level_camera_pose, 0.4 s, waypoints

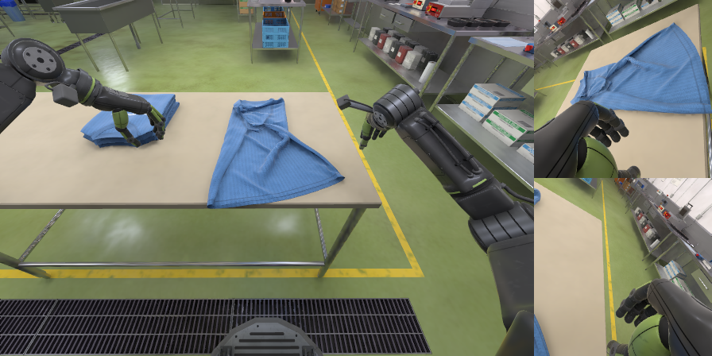R 298 377 508, 5 99 14, 41 -15 90, 32, tips 15 24 125, 21 70 126, 4 70 125, -13 71 122, -28 73 109. L -311 317 437, 0 100 0, -77 0 -63, 41, tips 15 -19 124, 21 -75 125, 4 -75 125, -12 -75 122, -28 -78 109. Base. Head 0 47. Camera 1301, 0 73 68, 100 0 0
R575594377505599514541485590032t500500500i500500500m500500500r500500500l500500500 L422579359500600500423500437041t500500500i500500500m500500500r500500500l500500500 B500500500 E500500

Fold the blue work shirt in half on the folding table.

R564601375504600504578495562037t500496500i500503500m500503500r500503500l500504500 Lm500501500l500501500
